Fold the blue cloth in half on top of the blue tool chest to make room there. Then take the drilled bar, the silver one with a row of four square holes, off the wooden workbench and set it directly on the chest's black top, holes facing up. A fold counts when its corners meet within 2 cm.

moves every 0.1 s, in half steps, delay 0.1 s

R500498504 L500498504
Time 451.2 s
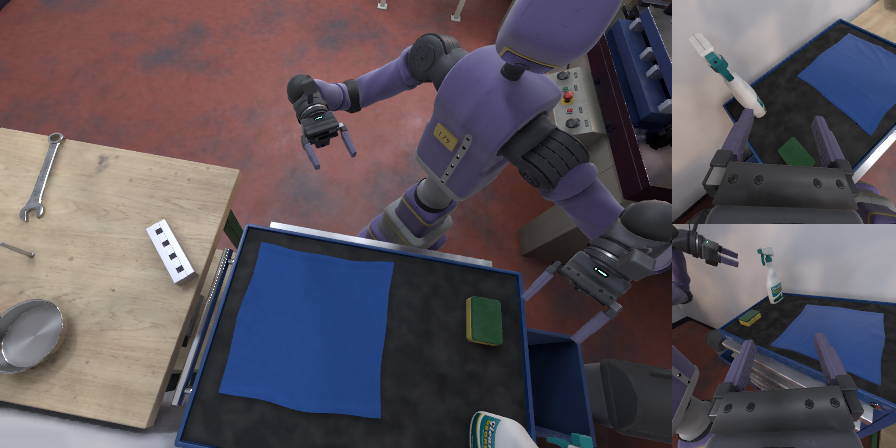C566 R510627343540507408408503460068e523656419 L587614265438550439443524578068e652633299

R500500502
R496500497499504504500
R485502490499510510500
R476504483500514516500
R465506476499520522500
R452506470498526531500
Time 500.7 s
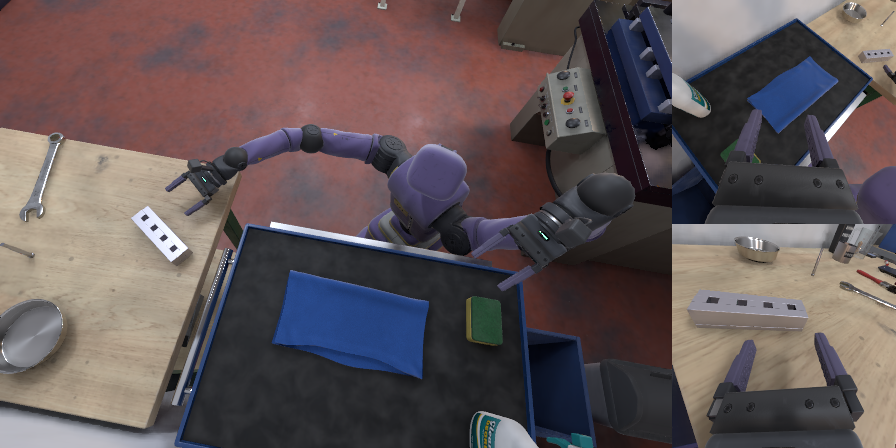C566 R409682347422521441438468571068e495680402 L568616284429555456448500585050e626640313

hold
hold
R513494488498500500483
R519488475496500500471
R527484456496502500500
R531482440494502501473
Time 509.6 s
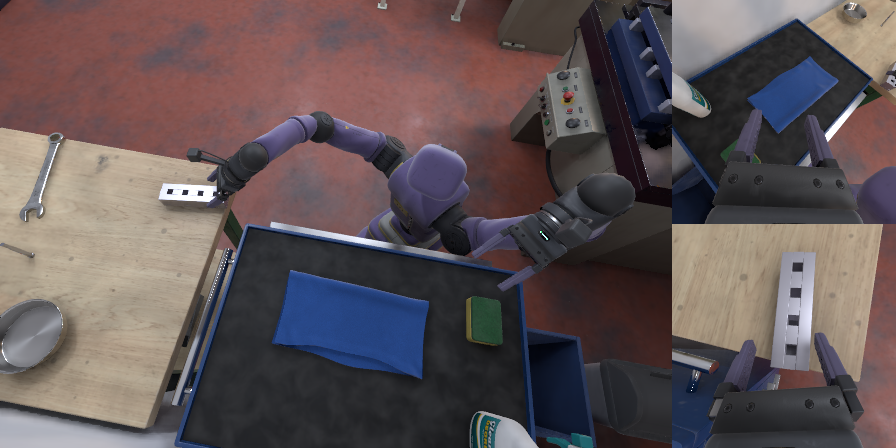C566 R429679354429570492488500599068e502662396 L568616284429555456448500585050e626640313

R494498515500516496500
R499500508500510498500
hold
hold
hold
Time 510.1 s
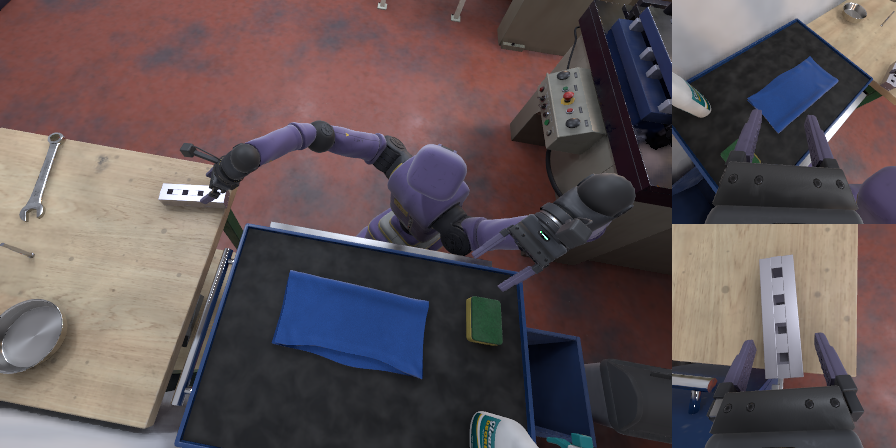C566 R427679356431572500501501600068e502663390 L568616284429555456448500585050e626640313

hold
hold
R502500502
hold
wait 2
R498508502500500502500
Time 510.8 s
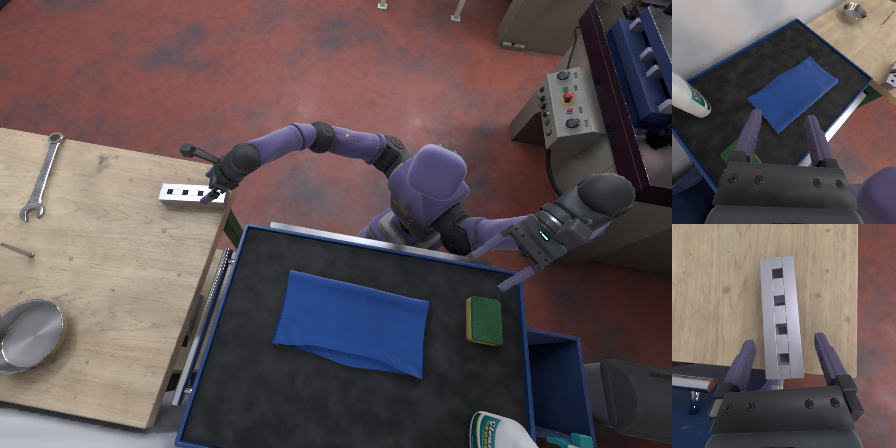C566 R427679356431572500501501600068e502663389 L568616284429555456448500585050e626640313

R494518501500500504500
R492526499
R492530499500502502500
R494530501
R498528502500500502500
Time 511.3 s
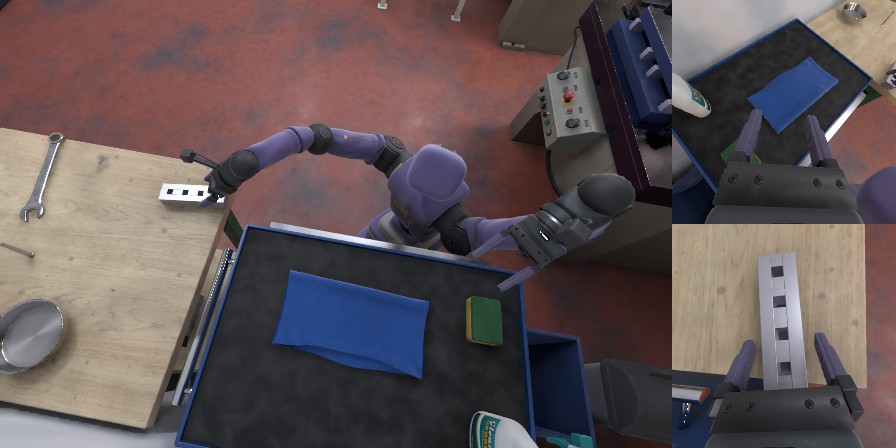C566 R424684356429571501502500600068e501666389 L568616284429555456448500585050e626640313

R500520502
R502512504
R504506501
R504502501
hold
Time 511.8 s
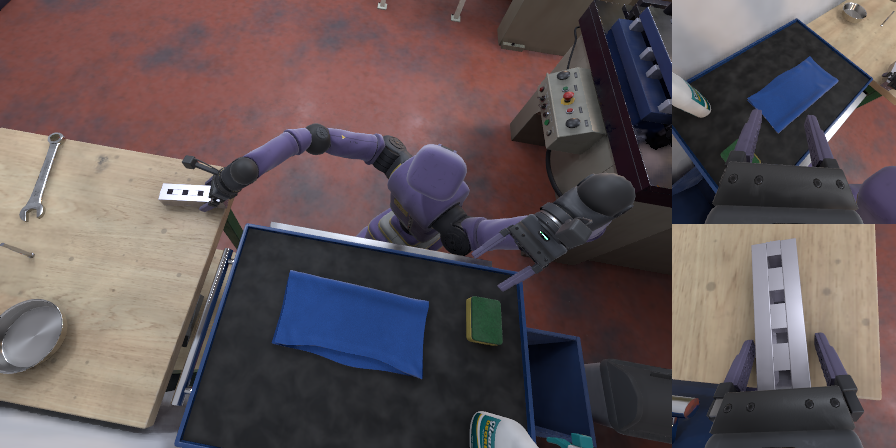C566 R423690356429570501502500600068e499667391 L568616284429555456448500585050e626640313

R504498503500500500460
R504498503500500500460
R504500501500500500460
R502500502500500500460
R502500502500500500490
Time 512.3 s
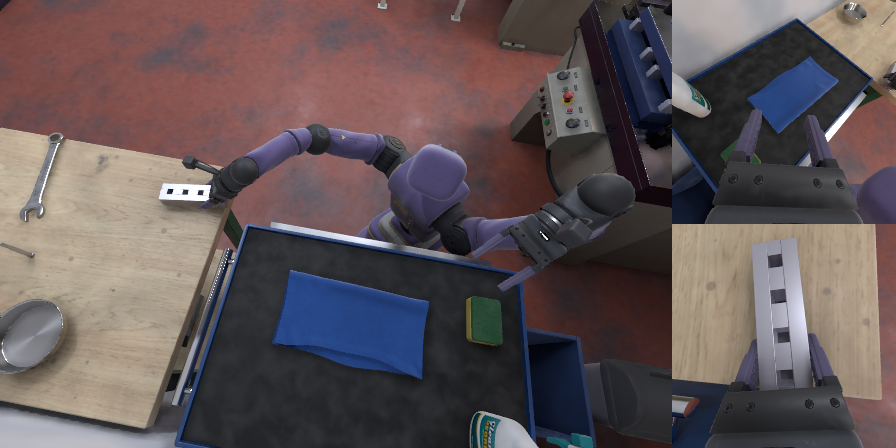C566 R423689356429570501502500600050e499667391 L568616284429555456448500585050e626640313

R502500502498500500490
R504500501498500500490
R504500501500500500500
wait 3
R504496503
R507490505
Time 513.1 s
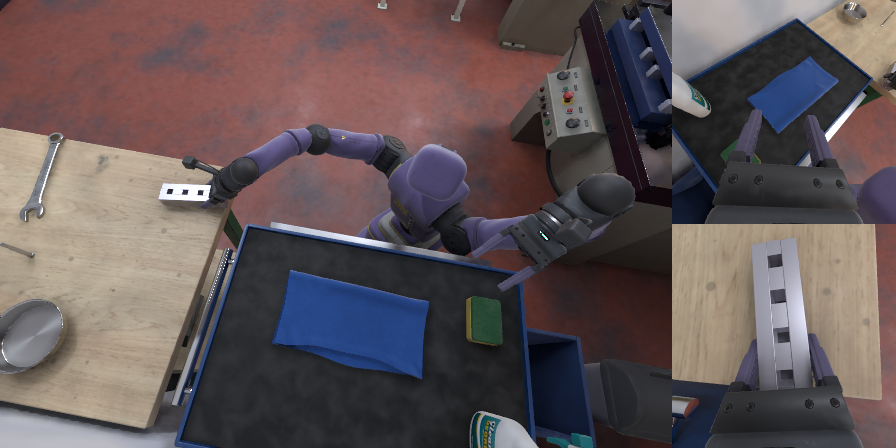C566 R423689356429570501502500600050e499668391 L568616284429555456448500585050e626640313

R511480507500496500500
R519472508498492502500
R529468508498484502500e506480533
R535468508500478502500
R531474506500482502500
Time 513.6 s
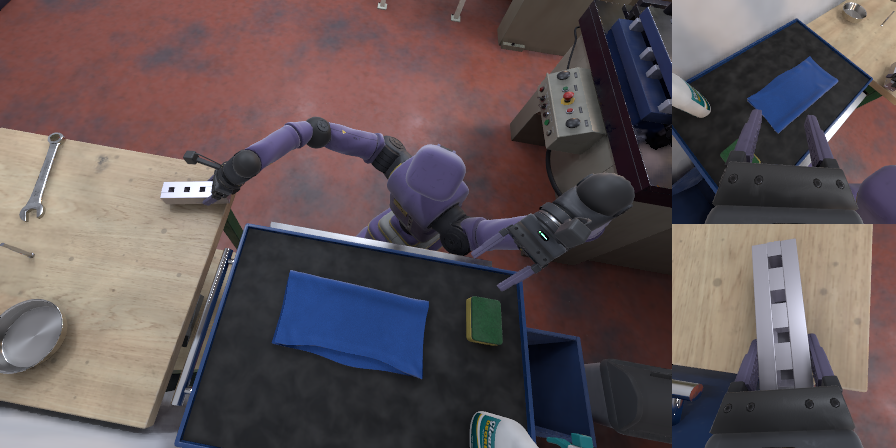C566 R426686357430571496495501600050e500664396 L568616284429555456448500585050e626640313

R521482505500488502500
R512488502
R506492501498498502500
hold
hold
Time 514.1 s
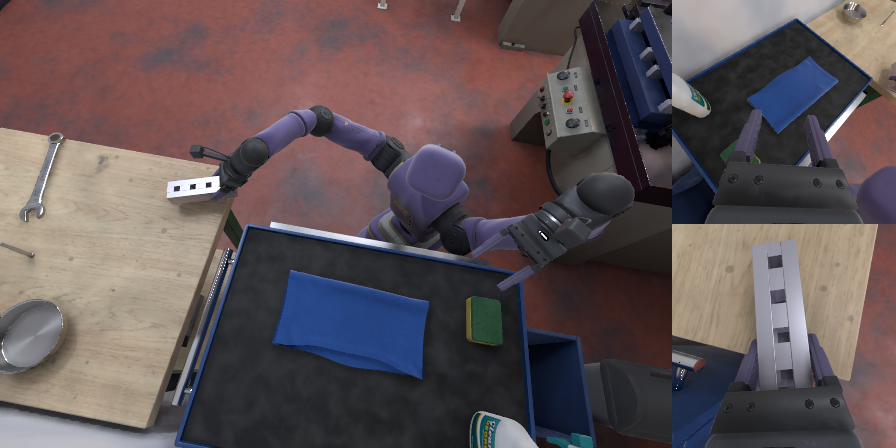C566 R430682358431571489485501599050e502663403 L568616284429555456448500585050e626640313

R504494500500500504500
hold
R504490501 L504496500
R506478503e495496493 L506484501e500484498
R506462501499500504500e495484493 L506468503498500502500e504468498
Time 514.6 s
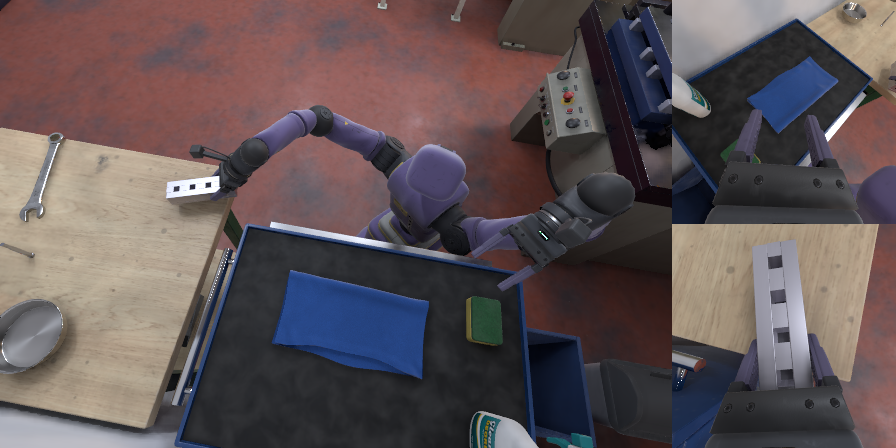C566 R430682358430571489484500599050e502663403 L568616284429555456448500585050e626640314

R506448501e498474486 L506454503e498456500
R506442501e499470478 L506446501e484450500
R504448501e502470480 L504452500e490452497
R504458500e502470484 L502462498e498458498
R504458500e502470484 L502462498e498458496
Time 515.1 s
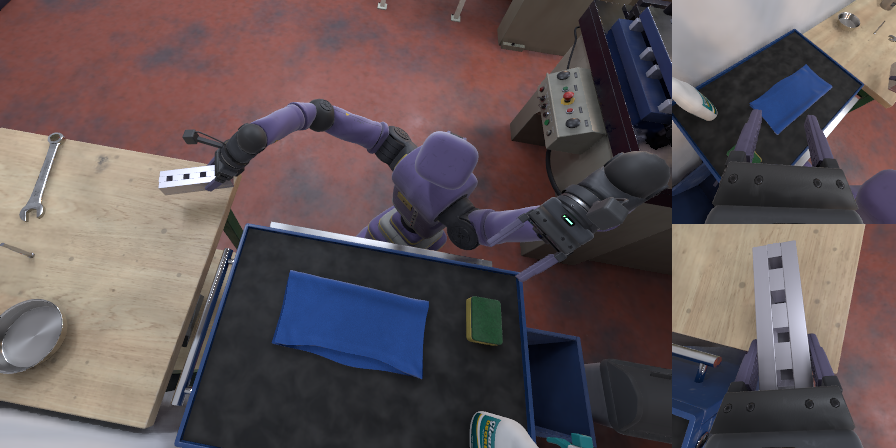C566 R431669358430570489484501599050e502655401 L569604285428554456448500585050e626629314

R504454501e504468481 L504458500e496456497
R506456501e504466481 L504460500e498458498
R506458501e504468481 L502462500e498458498
R504462500e502470482 L500466498500500500500e498458498
R502472500500500502500e500474484 L500474498e506464497
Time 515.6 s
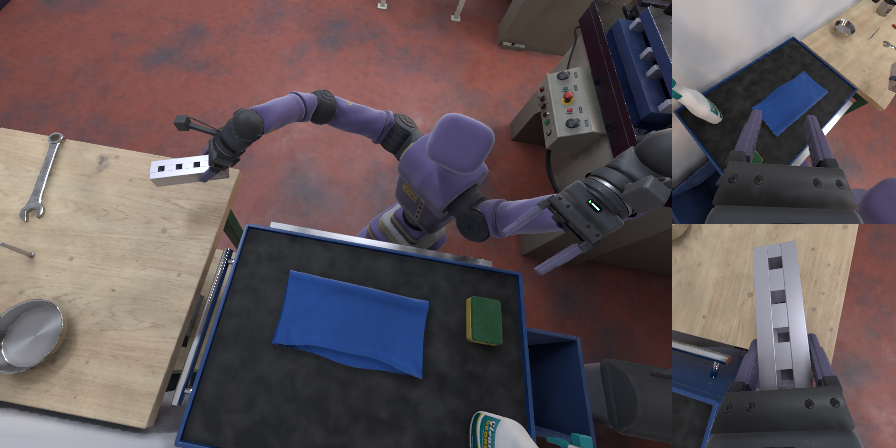C566 R431659358430571489484501599050e503646399 L568593284428554456448500585050e626617315

Re499490488 L502488498e507478495
L502496500500500500500e499492494
hold
L504498501
hold
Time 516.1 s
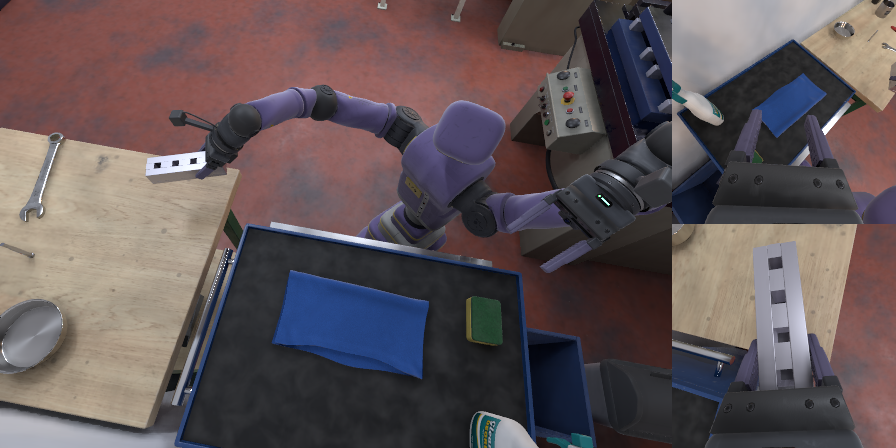C566 R430656358430571489484500599050e503643399 L567590284429554456448500585050e628613314

hold
R510494497500496502500
R513494490500492502500
R520494479498486502500
R526496469498480502500
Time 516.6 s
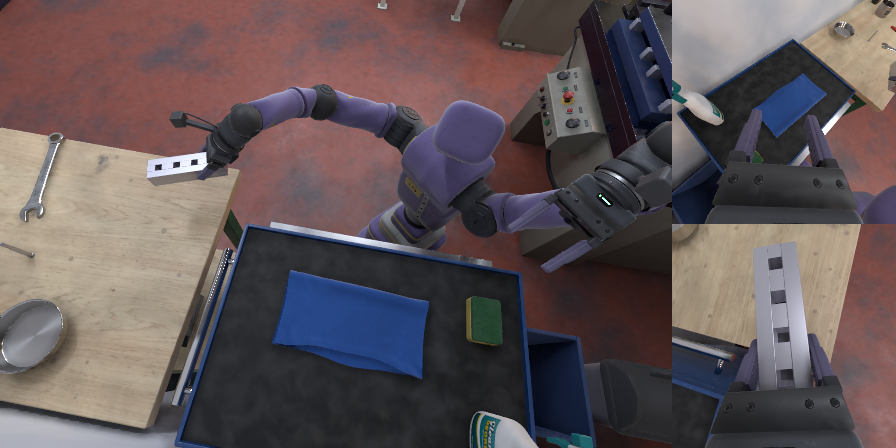C566 R431656357431571487481500598050e503643399 L568590284428554456448500585050e628613314

R533498458500472502500
R540498451500468502500
R542496448500466502500
R542496448498466502500
R542498450498466502500
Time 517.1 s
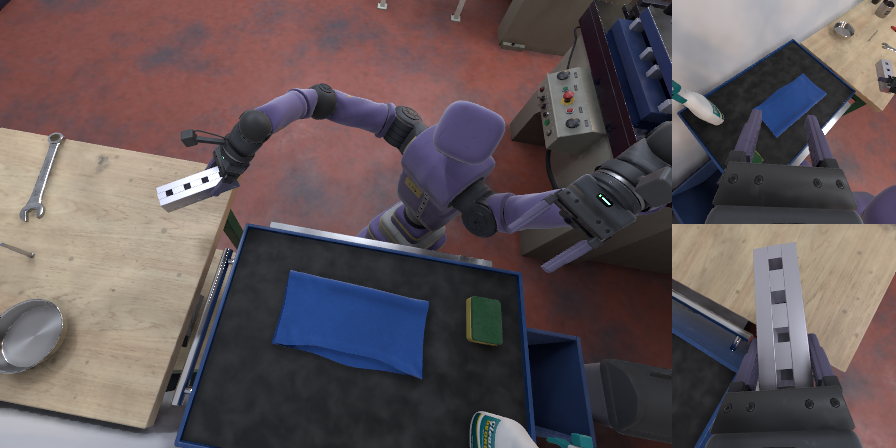C566 R439657345437571469456500590050e502644401 L568590284429554456448500585050e628613314

R540498451498466502500
R540498451500466502500
R544498448500466502500
R546502446498466502500
R546504446498466502500
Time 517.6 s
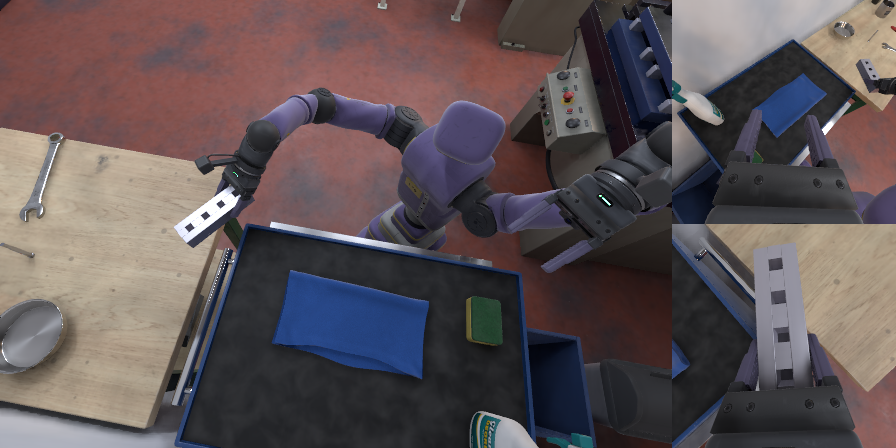C566 R450658330450571451429499571050e502645398 L568590284428554456448500585050e628613315

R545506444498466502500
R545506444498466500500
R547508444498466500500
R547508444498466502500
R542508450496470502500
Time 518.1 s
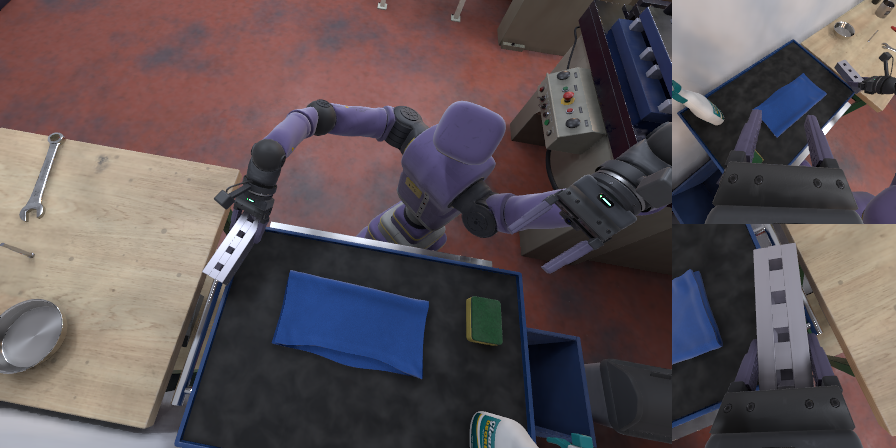C566 R462661314469571437410500543050e502648390 L568590284428554456448500585050e628613315

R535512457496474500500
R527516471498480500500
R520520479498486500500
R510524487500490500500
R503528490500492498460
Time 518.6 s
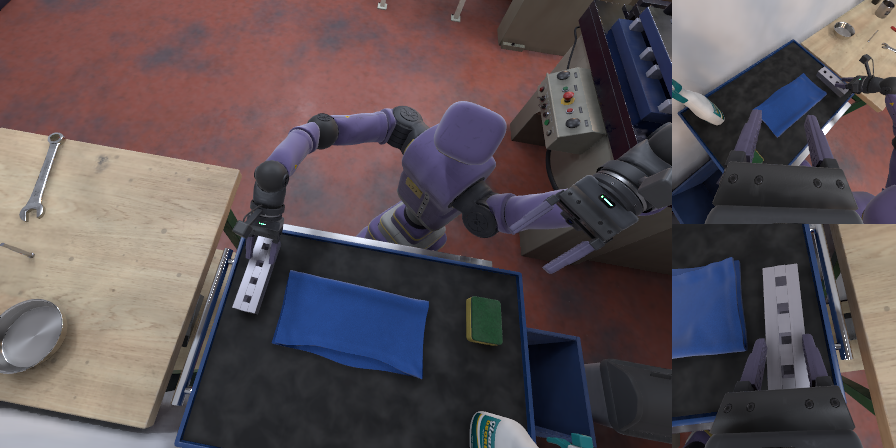C566 R470666303484570431402499522040e503651383 L568590284428554456448500585050e628613315

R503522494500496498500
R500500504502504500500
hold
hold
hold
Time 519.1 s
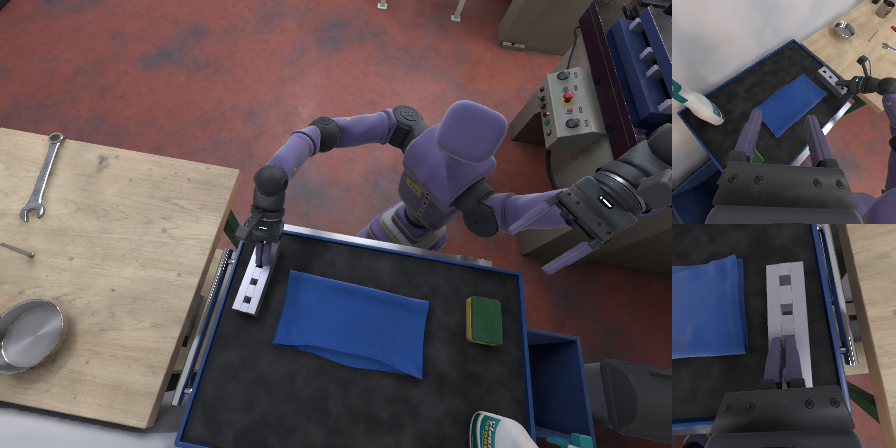C566 R470667302485570430402500520000e503652381 L568590283429554456448500585050e628613314

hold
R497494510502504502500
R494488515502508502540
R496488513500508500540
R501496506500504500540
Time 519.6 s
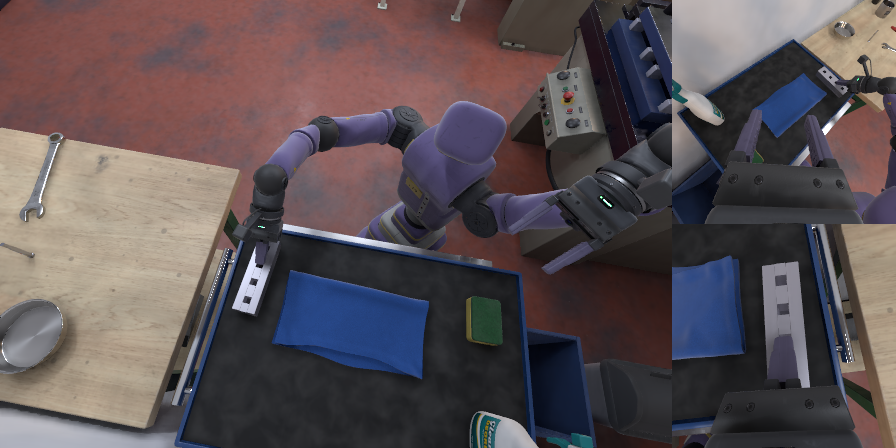C566 R469666303483571432403499523000e503651382 L568590283428554456448500585050e628613314

R502498504500500500540
R502498504500500500540
R502500504500500500530
hold
hold
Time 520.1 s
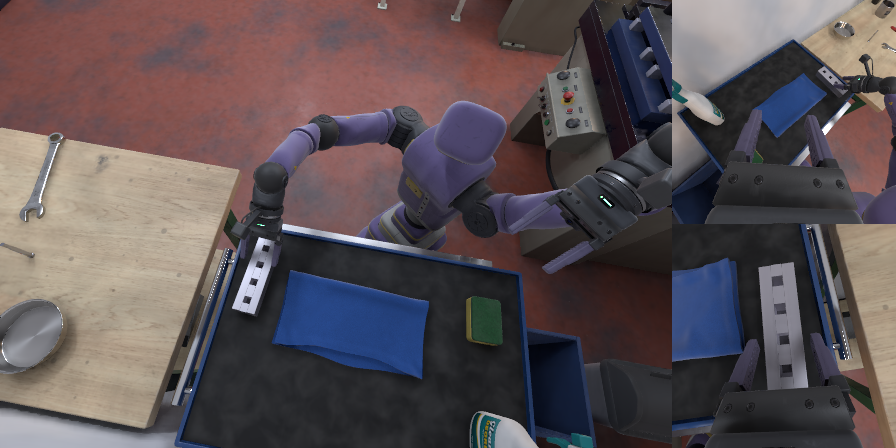C566 R469666303482571432403499525066e503651382 L568590283428554456448500585050e628613314

hold
R504506503
R504514503
R502518504
R500522504
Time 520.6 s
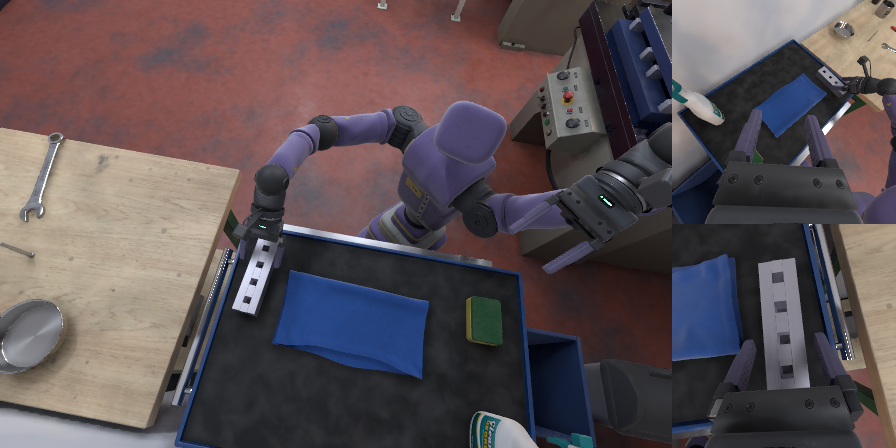C566 R469667303482571432403499525068e503651383 L568590283428554456448500585050e628613314

R503524506
R503524506
R502518504
R502514502
R502508502
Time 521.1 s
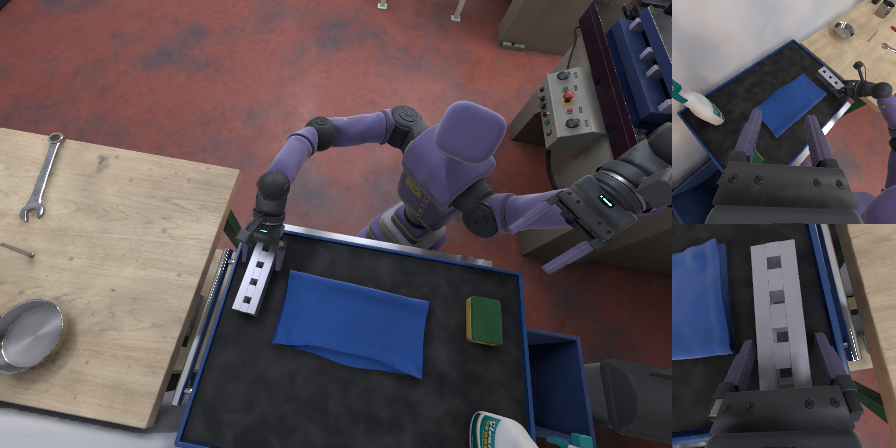C566 R469674303482571432403499525068e502655385 L568590283428554456448500585050e628613314

hold
hold
R502498504500500500460
R502498504500500500460
R502498504500500500460
R502498504500500500460
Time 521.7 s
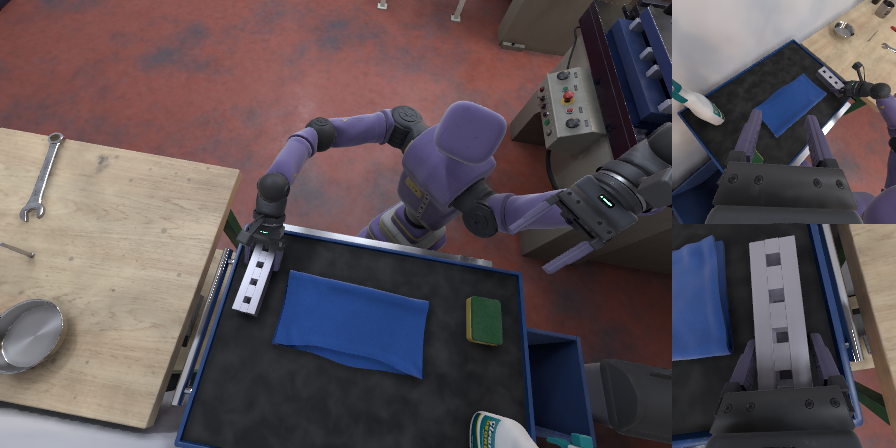C566 R469675303482571432403499525051e502655384 L568590283428554456448500585050e628613314

R500498504500500500490
R500498504498500500490
R502498504498500502490
hold
hold
